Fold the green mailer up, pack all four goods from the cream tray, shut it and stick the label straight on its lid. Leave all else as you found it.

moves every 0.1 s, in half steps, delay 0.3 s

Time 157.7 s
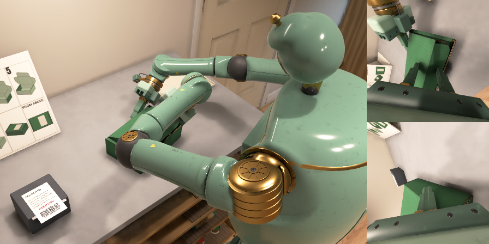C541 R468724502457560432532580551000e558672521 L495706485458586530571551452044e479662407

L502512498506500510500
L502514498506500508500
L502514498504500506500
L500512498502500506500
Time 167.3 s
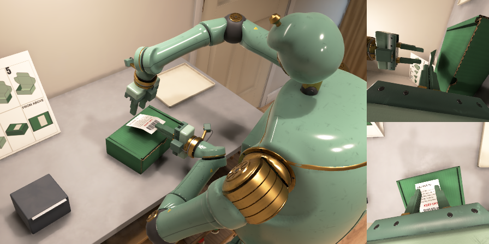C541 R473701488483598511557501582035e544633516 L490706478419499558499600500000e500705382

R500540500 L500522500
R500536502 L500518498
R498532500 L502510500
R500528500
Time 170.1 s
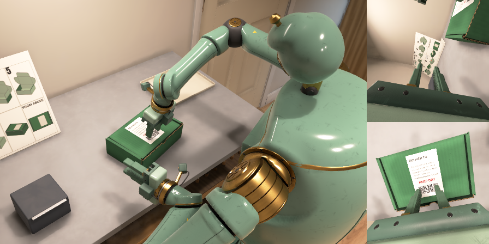C541 R489715477482598511557501582035e546639519 L470702431420499559499600500033e486686334

R502500502
R502486500
R502458502
R508434506
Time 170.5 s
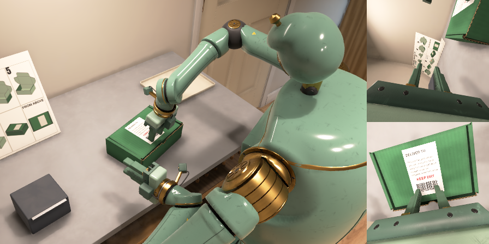C541 R489718477483598511557501582034e546640519 L470702431420499559499600500030e486686334

R527430529 L502498498
R546440558
R557456578
R559468586
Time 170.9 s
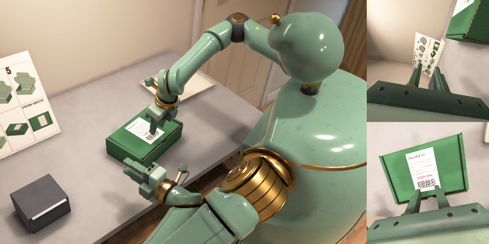C541 R491709478482598511557501582035e548635520 L470702431420499559499600500030e486686334

R561474586
R559474582
R550478568
R534482549
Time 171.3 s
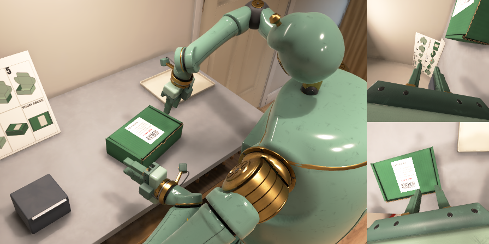C541 R502700494482598511557502582035e563628532 L470702431420499559499600500030e486686334

R517490527
hold
hold
hold
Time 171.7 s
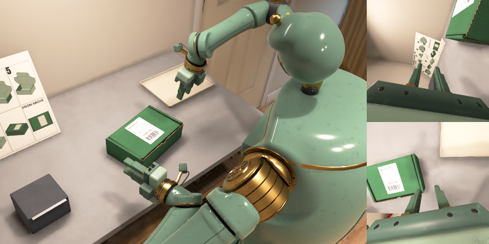C541 R511696507482598511557502582035e578627540 L470702431420499559499600500030e486686334

hold
hold
hold
hold
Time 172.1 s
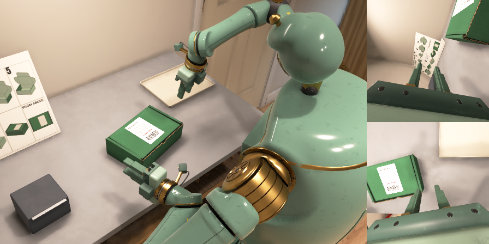C541 R511695508483598511557501582035e579627540 L470702431420499559499600500030e486686334

hold
hold
hold
hold
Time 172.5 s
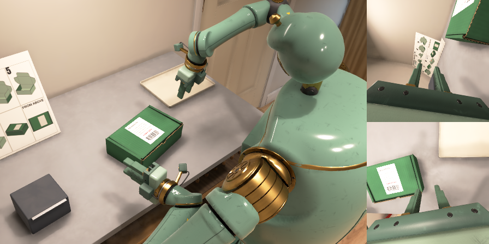C541 R511695508483598511557501582035e579627540 L470702431420499559499600500030e486686334

hold
hold
hold
hold
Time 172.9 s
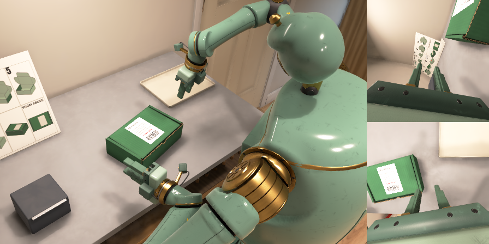C541 R511695508483598511557501582035e579627540 L470702431420499559499600500030e486686334

done
